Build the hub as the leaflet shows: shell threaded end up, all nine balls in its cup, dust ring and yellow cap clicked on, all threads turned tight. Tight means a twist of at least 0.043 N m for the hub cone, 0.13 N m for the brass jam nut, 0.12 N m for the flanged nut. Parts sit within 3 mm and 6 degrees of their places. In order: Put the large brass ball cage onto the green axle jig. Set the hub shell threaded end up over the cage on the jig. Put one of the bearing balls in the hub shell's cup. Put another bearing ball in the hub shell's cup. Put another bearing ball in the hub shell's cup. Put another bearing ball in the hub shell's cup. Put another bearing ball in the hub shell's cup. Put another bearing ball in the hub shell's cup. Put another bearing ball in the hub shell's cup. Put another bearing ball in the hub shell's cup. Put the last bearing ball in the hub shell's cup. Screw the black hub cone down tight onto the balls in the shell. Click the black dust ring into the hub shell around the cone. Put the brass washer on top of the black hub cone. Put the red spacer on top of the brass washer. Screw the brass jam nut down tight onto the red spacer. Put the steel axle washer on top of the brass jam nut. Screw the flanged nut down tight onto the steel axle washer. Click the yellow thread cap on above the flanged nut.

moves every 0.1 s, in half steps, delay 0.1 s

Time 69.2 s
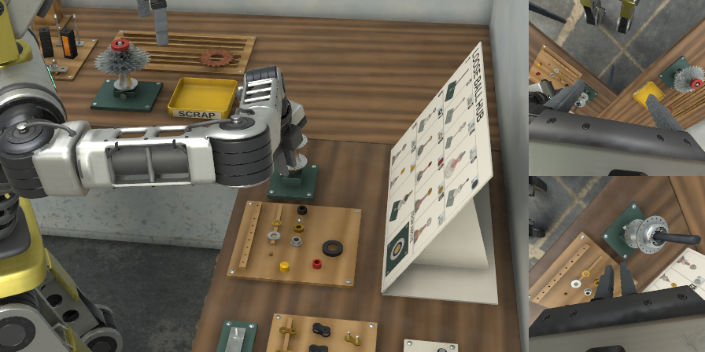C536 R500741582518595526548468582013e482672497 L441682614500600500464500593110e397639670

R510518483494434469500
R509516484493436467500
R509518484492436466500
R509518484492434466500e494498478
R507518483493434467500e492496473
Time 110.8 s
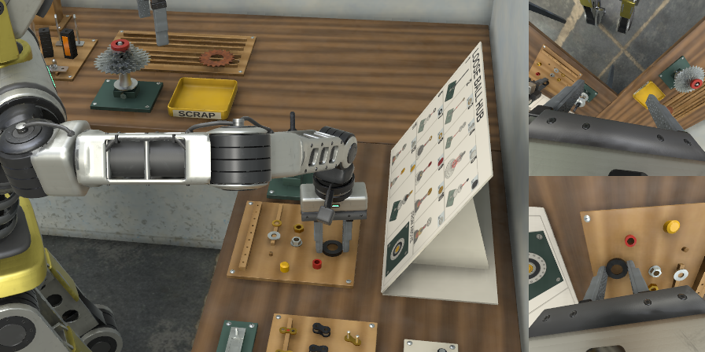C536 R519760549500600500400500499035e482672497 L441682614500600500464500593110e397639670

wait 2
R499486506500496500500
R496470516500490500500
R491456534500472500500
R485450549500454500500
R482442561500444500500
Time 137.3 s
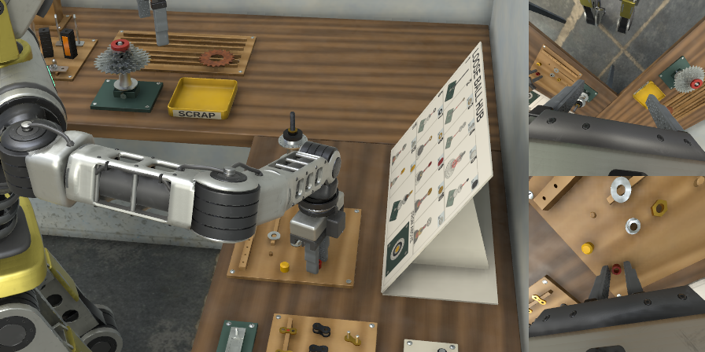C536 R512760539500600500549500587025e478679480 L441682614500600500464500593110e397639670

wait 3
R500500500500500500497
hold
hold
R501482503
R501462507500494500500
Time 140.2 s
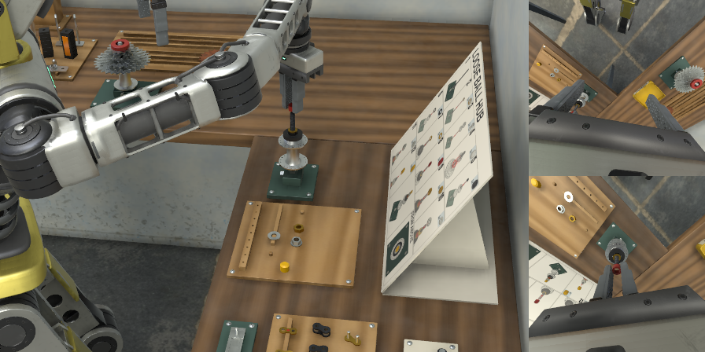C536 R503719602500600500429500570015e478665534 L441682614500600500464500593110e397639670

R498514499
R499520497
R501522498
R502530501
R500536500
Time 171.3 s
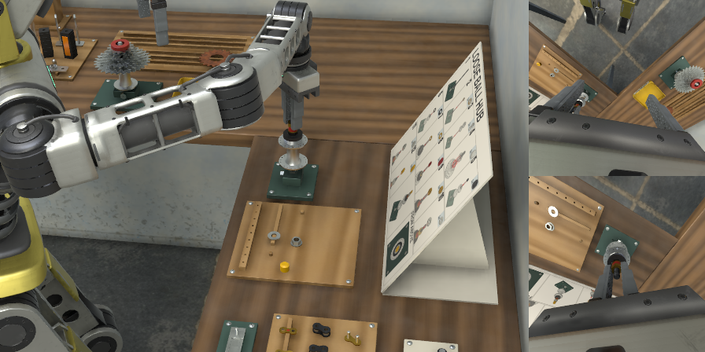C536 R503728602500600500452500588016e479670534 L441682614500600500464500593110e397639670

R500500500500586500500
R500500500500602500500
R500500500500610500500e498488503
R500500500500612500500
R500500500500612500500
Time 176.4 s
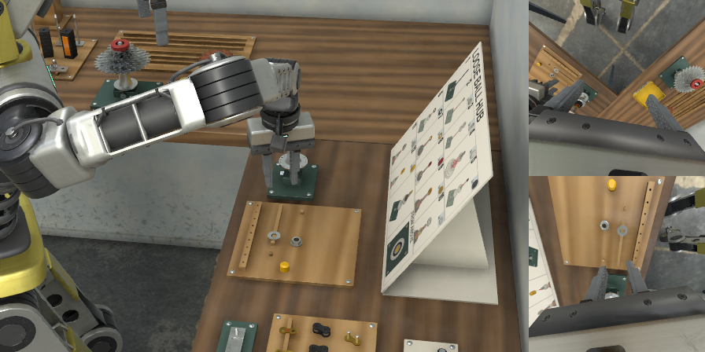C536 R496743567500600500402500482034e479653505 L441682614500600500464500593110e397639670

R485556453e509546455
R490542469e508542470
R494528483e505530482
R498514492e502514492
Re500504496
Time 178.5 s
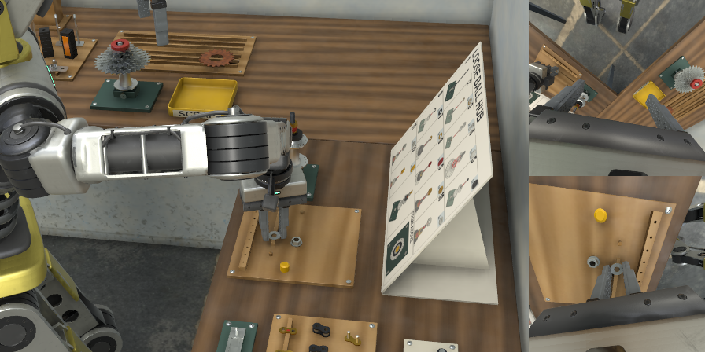C536 R493759557500600500402500482021e482667496 L441682614500600500464500593110e397639670

R504468518500488500500
R508454532500466500500
R510446544500446500500
R513436560500434500500
R516430570500428500500
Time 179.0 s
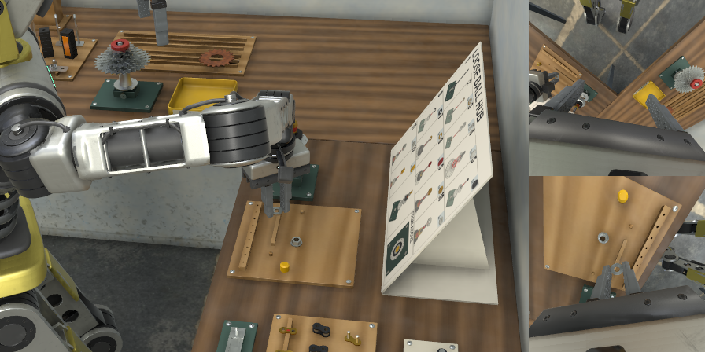C536 R495746567500600500415500448021e482663502 L441682614500600500464500593110e397639670

R517428576500428500500
R517428573500428500500
R517428573500428500500
R517428573501428498500
R517430573501436498500
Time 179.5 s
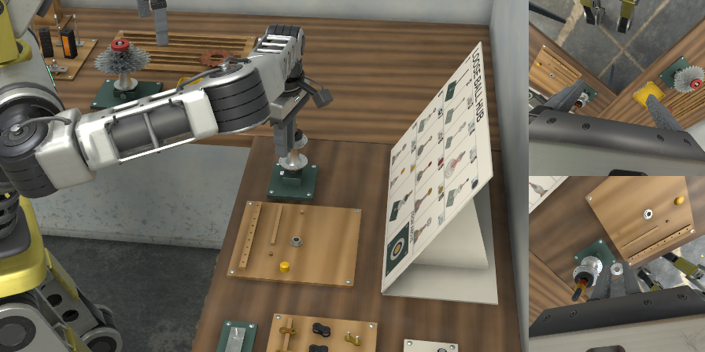C536 R500728586499600500460500408021e481660516 L441682614500600500464500593110e397639670

R516436570500448500500
R513460560500468500500
R510486544501486498500
R507508524
R504520509
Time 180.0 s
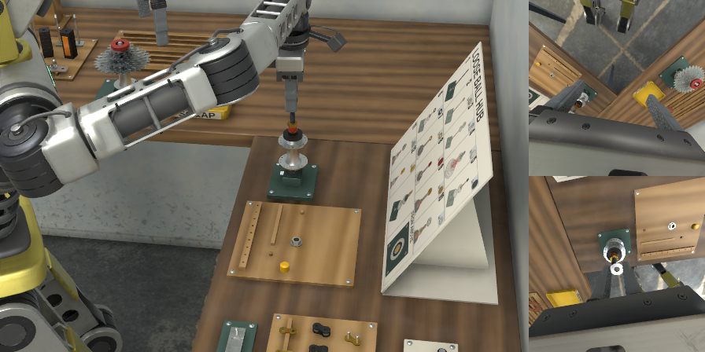C536 R503718601500600500492500400021e477659534 L441682614500600500464500593110e397639670

R503516504
hold
R500500500
hold
R501502498
R500508500
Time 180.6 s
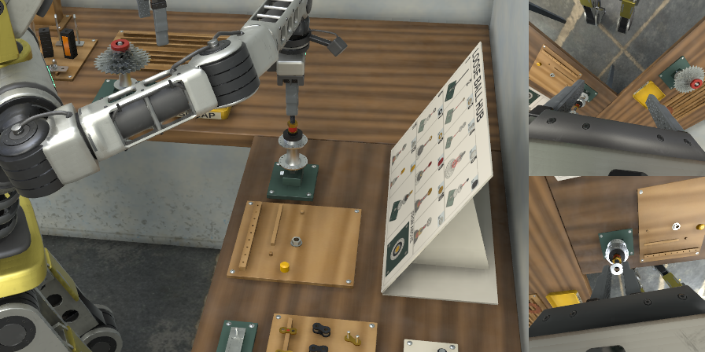C536 R503720602500600500492500400021e477660535 L441682614500600500464500593110e397639670

R500514500
R500520500
R500524500
R500522500
R500518500
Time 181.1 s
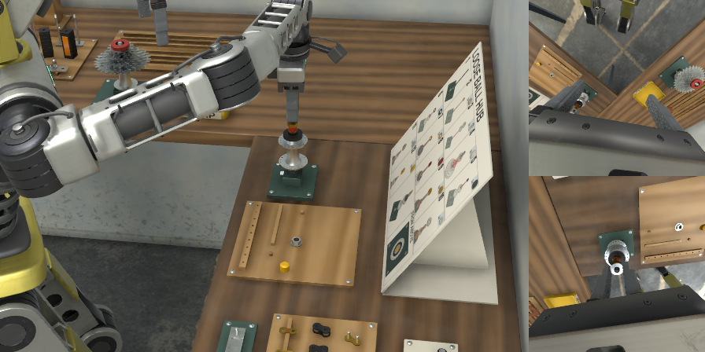C536 R503724602500600500492500400021e478662535 L441682614500600500464500593110e397639670

R500512500
R500506500500500500509
hold
hold
hold
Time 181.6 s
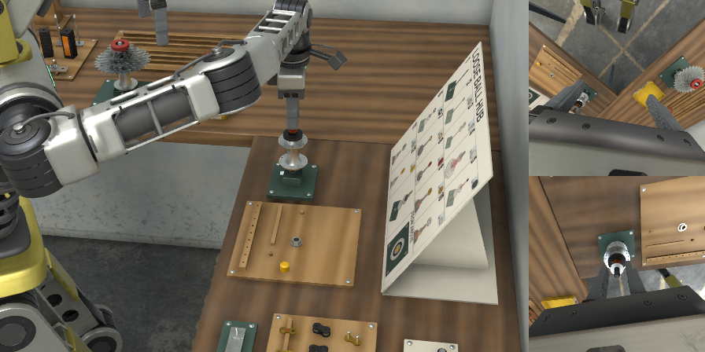C536 R503727602500600500492500400030e478664535 L441682614500600500464500593110e397639670

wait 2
R513488498500494500500
R525474496500484500500
R536466493500462500500
R539468487500440500500
R528488474500428500500
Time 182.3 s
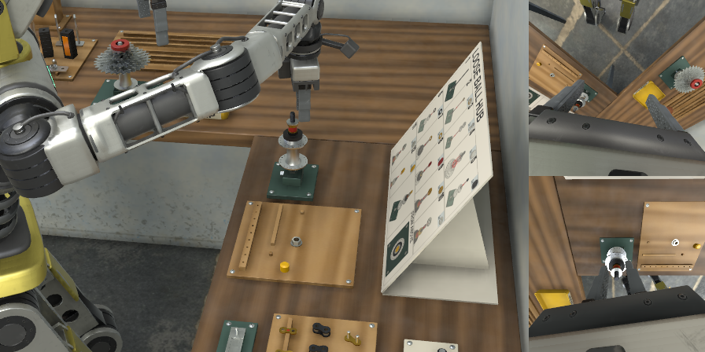C536 R510720600500600500519500402030e477663536 L441682614500600500464500593110e397639670

R512512458500424500496
R499534444500424500500
R491546438500424500500
R487552436500424500500e516514429
R486552435500422500500e512516429
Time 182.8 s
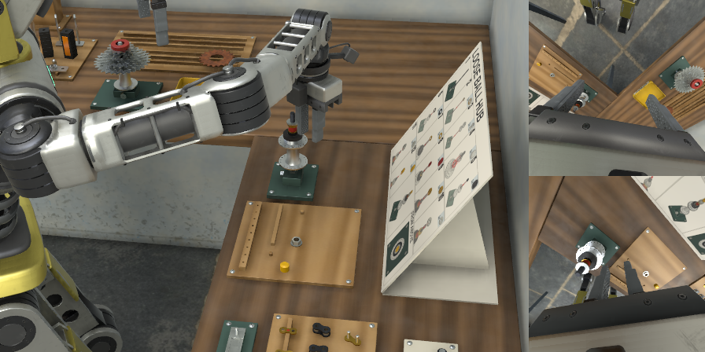C536 R511728587500600500574500433026e481665523 L441682614500600500464500593110e397639670

R484552434500422500500e508518431
R486552435500424500500
R486552435500424500500
R486552435499426502500
R487552436499432502500
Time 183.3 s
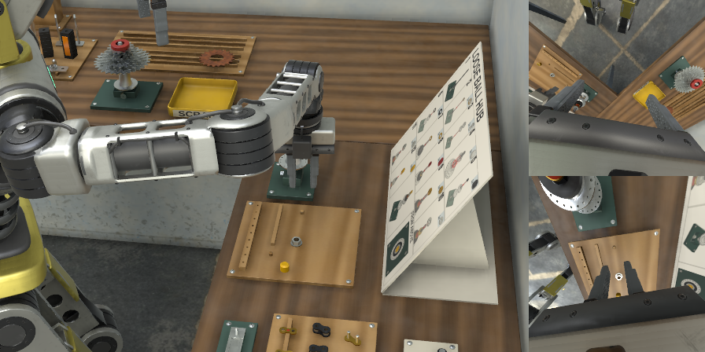C536 R506743568500600500600500506026e483672501 L441682614500600500464500593110e397639670

R487550440500442500500
R489542450500462500500
R493532464500484500500
R496526475
R495524481
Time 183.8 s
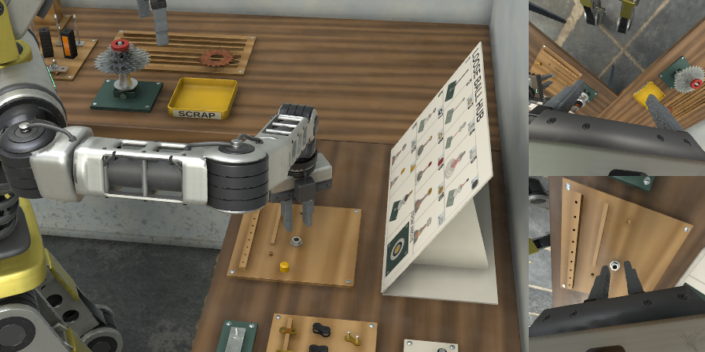C536 R504754556500600500593500535026e481677491 L441682614500600500464500593110e397639670

R497516489
hold
hold
hold
R500508500
R500516500
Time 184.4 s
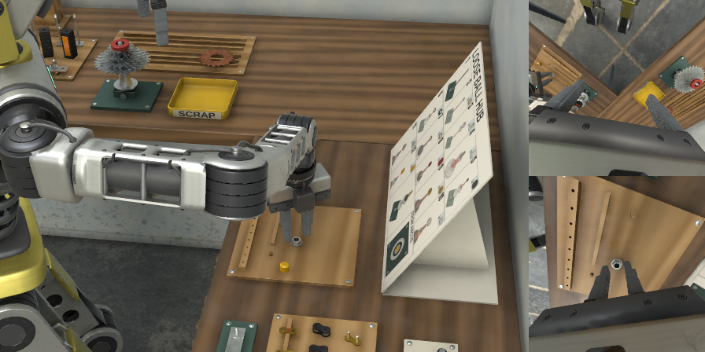C536 R503757554500600500594500535026e481678490 L441682614500600500464500593110e397639670

R500518500
R500514500
R500508500
R500504500
hold
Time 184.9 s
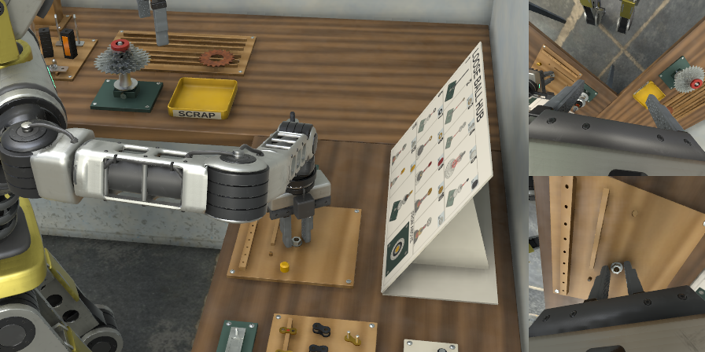C536 R503760554500600500594500535026e481679490 L441682614500600500464500593110e397639670

hold
R500500500500500500484
hold
hold
hold
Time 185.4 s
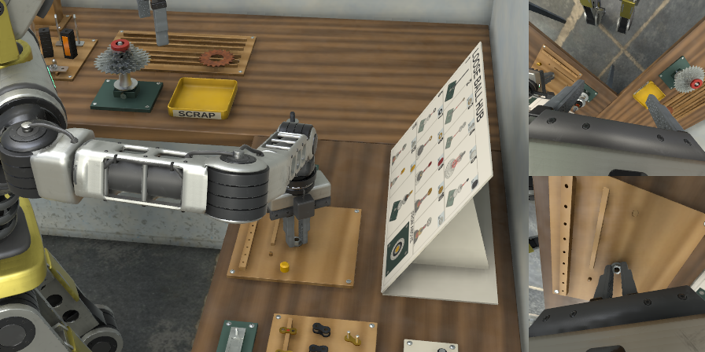C536 R503760554500600500594500535014e481679490 L441682614500600500464500593110e397639670

hold
R500500500500500500495
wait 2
R501484507500496500500
R500470516500490500500e503482511
R499462527500470500500e504476518
R499460534500450500500
R501454544500438500500
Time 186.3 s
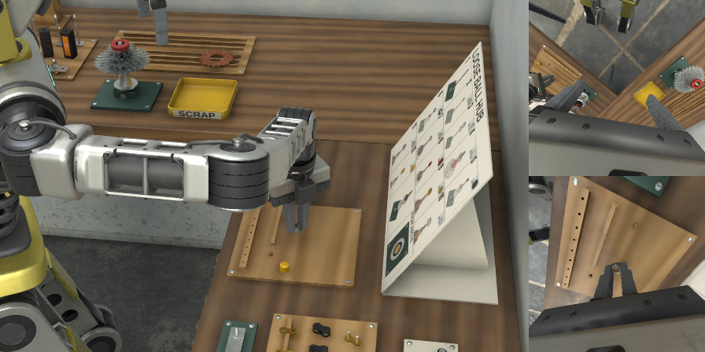C536 R503754558500600500587500550014e482676492 L441683614500600500464500593110e397638670

R500446553500432500500
R500444557500430500500
R499444559500430500500
R499444559500432500500
R501444560500430500500
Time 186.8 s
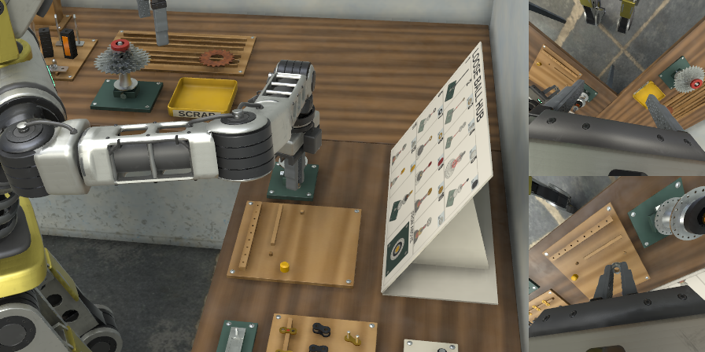C536 R503737575500600500534500594014e483670506 L441682614500600500464500593110e397639670

R501444560500430500500
R499444559500430500500
R499442559501430498500
R499444559501432498500
R500450557500442500500
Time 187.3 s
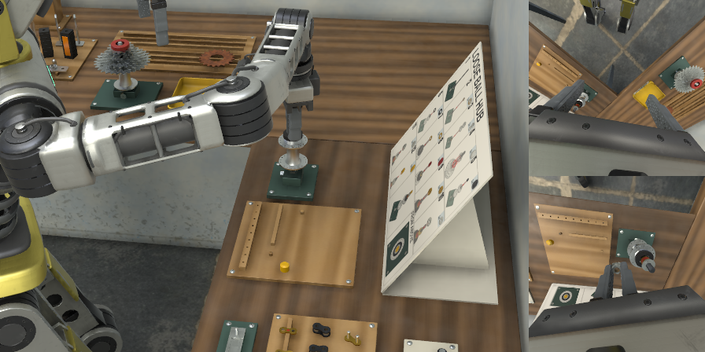C536 R503723589500600500475500597014e482667519 L441682614500600500464500593110e397639670

R500458553500456500500
R500476541500474500500
R500494532500488500500
R500512521
R500522512
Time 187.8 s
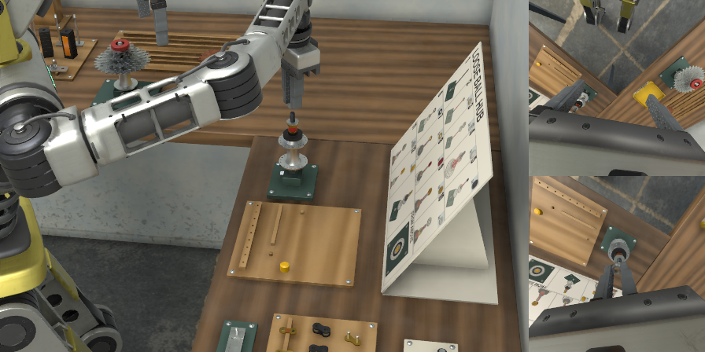C536 R503717602500600500449500586014e478665534 L441682614500600500464500593110e397639670

R501516503
R500506500
hold
hold
R501506498
R501512498
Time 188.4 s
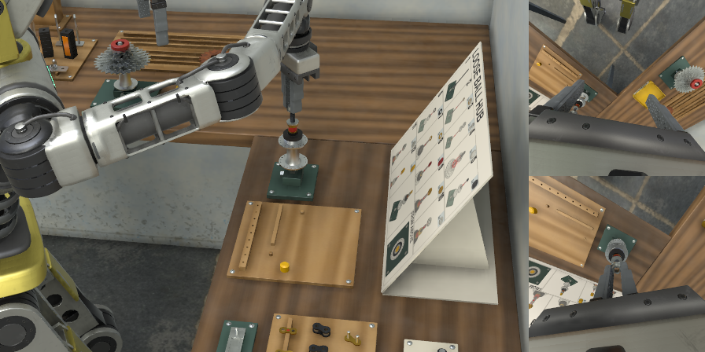C536 R503719602500600500449500586014e479666534 L441682614500600500464500593110e397639670

R500516500
R500518500
R500520500
R500518500500506500500
R500510500500534500500
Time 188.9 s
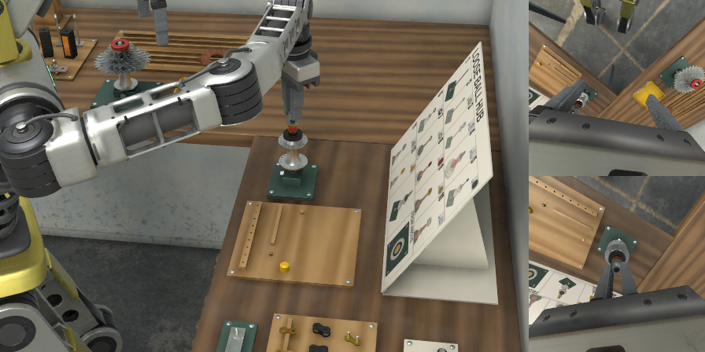C536 R503724602500600500449500586014e479668534 L441682614500600500464500593110e397639670

R500502500500568500500e498490499
R500502500500592500500
R500502500500606500500
R500502500500610500500
R500502500500610500500
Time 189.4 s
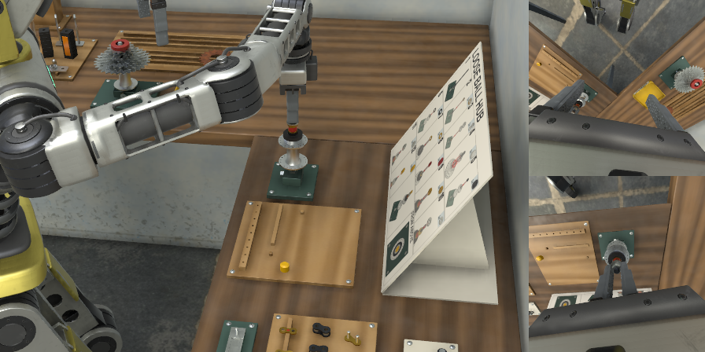C536 R503724602500600500522500598014e479666534 L441682614500600500464500593110e397639670

R500502500500612500500
R500502500500612500500
R500502500500612500500
R500502500500610500500
R500502500500610500500e496486503
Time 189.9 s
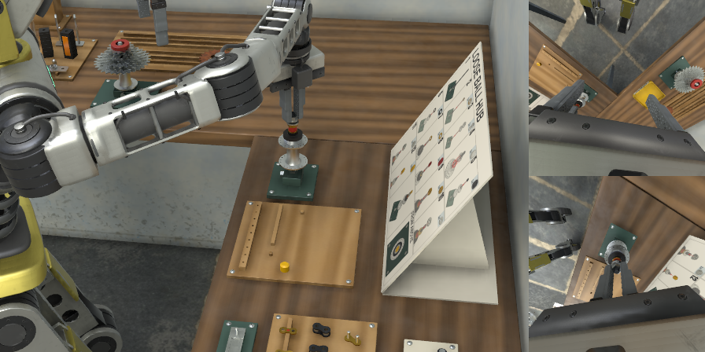C536 R503724602500600500595500530014e478665534 L441682614500600500464500593110e397639670

R500502500500612500500
R500502500499612502500
R500502500499612502500
R500502500500612500500
R500502500500610500500
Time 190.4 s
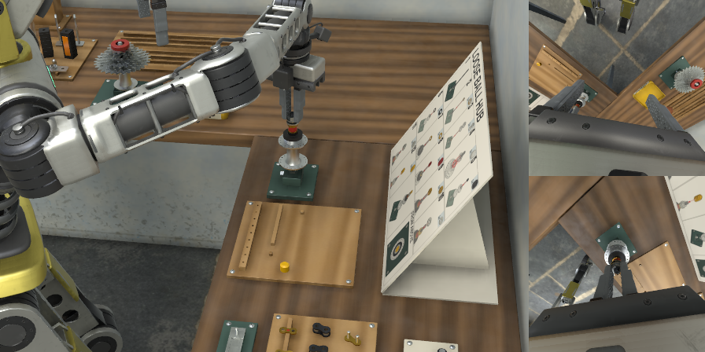C536 R503724602500600500574500433014e478662535 L441682614500600500464500593110e397639670

R500502500500610500500
R500502500498612499500
R500502500499612502500
R500502500500612500500e494486506
R500502500500610500500
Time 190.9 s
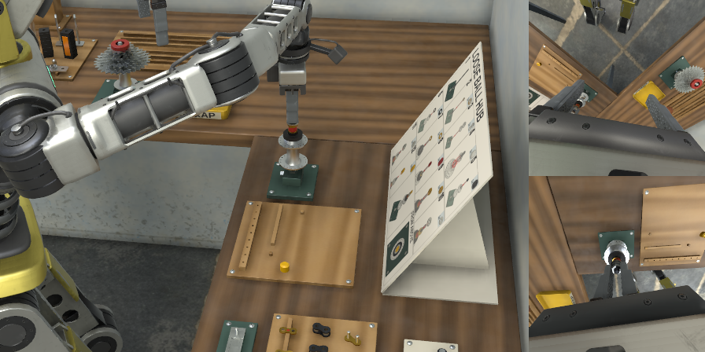C536 R503724602500600501479500402014e476659535 L441682614500600500464500593110e397639670

R500502500500610500500
R500502500499612502500
R500502500499610502500
R500502500500600500500
R500502500500584500500
